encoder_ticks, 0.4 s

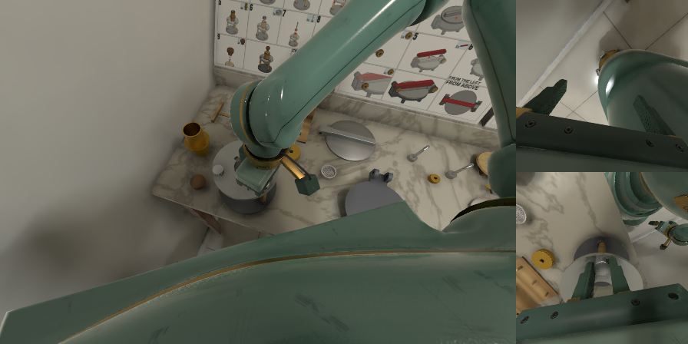R joints 111 21 -113 136 110 -81 -87, 283 -71 961, 0 0 -100, -68 74 0, 24. L joints -14 14 -27 63 15 -45 39, 118 235 468, 0 0 -100, 0 -100 0, 110. Torso joints 336. Base. Head -15 64. Camera 127 -16 1351, 42 -11 -90, -26 -97 0
3310,2288,766,3590,3299,1125,1059,24,1890,2208,1739,2767,2223,1539,2492,110,336,0,0,2048,1878,2775

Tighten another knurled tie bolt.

3346,2272,736,3589,3293,1171,1359,16,1891,2208,1739,2767,2223,1540,2492,110,336,0,0,2048,1878,2774
